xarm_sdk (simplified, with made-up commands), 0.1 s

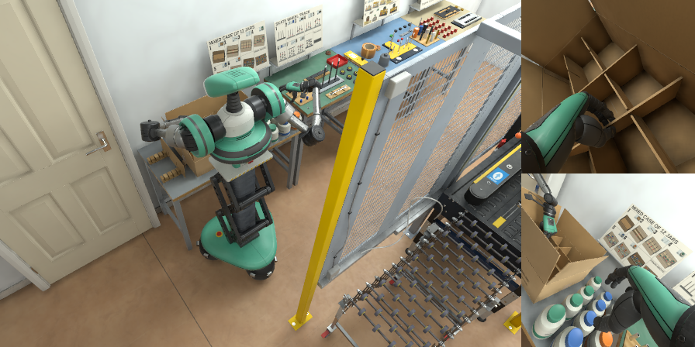R 209 -490 343, 31 15 -94, 85 39 35, 65, tips 15 7 124, 24 87 125, 6 87 125, -10 40 66, -21 39 60. L 400 27 103, 0 21 -98, 3 98 21, 0, tips 15 -38 124, 24 -53 125, 6 -53 125, -10 -43 57, -22 -42 52. Base. Camera -1105 673 1765, 51 -38 -78, -59 -81 1
right.set_servo_cartesian([208.6, -490.4, 342.7, 159.7, -0.3, 114.8])
right.set_gripper_position(579)
right.move_thumb(15.1, 6.6, 124.4)
right.move_index(23.6, 86.9, 125.4)
right.move_middle(6.0, 87.1, 125.1)
right.move_ring(-10.0, 40.3, 66.0)
right.move_little(-21.5, 39.0, 59.6)
left.set_servo_cartesian([400.0, 27.4, 103.0, 167.7, -0.4, 178.5])
left.set_gripper_position(4)
left.move_thumb(14.9, -38.0, 123.8)
left.move_index(23.8, -53.4, 124.8)
left.move_middle(6.2, -53.4, 124.8)
left.move_ring(-10.3, -43.0, 57.0)
left.move_little(-22.3, -41.5, 51.6)
base.move(0.0, 0.0, 0.0)

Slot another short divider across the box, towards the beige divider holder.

right.set_servo_cartesian([208.7, -490.3, 342.7, 159.7, -0.3, 114.8])
right.set_gripper_position(580)
right.move_thumb(15.2, 6.8, 124.3)
right.move_index(23.6, 86.4, 125.4)
right.move_middle(6.0, 87.5, 125.2)
right.move_ring(-10.0, 40.3, 66.1)
right.move_little(-21.0, 38.7, 59.8)
left.set_servo_cartesian([399.8, 27.5, 102.3, 167.6, -0.4, 178.5])
left.set_gripper_position(0)
left.move_thumb(14.9, -40.0, 123.8)
left.move_index(23.4, -51.5, 124.1)
left.move_middle(6.2, -52.4, 124.8)
left.move_ring(-10.3, -43.1, 57.0)
left.move_little(-21.3, -41.1, 51.5)
